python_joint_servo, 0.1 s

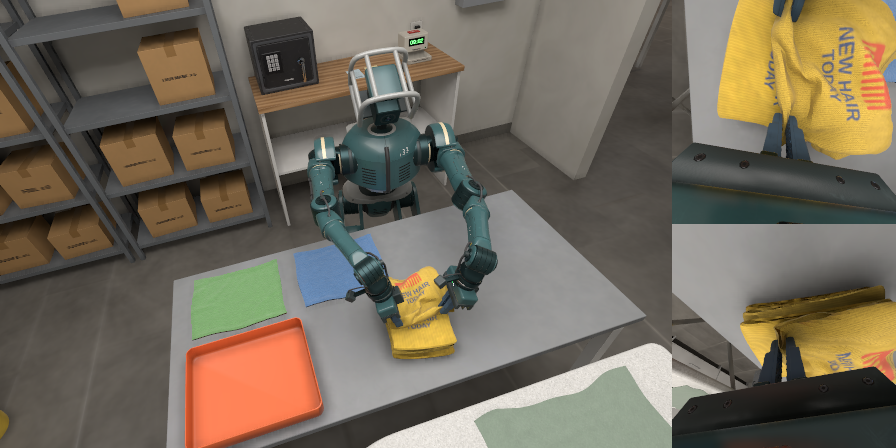R joints 94 4 -85 26 -77 83 -70, 667 -68 892, 11 34 -93, -99 0 -12, 8. L joints 91 1 -67 20 -91 94 -70, 642 69 887, -3 -34 -94, -100 0 3, 7. Torso joints 255. Base. Camera 1255 -204 1818, -74 0 -68, 8 99 -9
right.servo_j([1.645, 0.068, -1.488, 0.446, -1.337, 1.440, -1.217])
right.gripper.move(0.008)
left.servo_j([1.590, 0.012, -1.178, 0.352, -1.595, 1.636, -1.213])
left.gripper.move(0.007)
torso.move(0.255)
base.move(0.000, 0.000, 0.000)

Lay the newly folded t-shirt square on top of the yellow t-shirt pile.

right.servo_j([1.643, 0.075, -1.487, 0.457, -1.338, 1.433, -1.214])
right.gripper.move(0.007)
left.servo_j([1.592, 0.007, -1.178, 0.341, -1.596, 1.633, -1.220])
left.gripper.move(0.006)
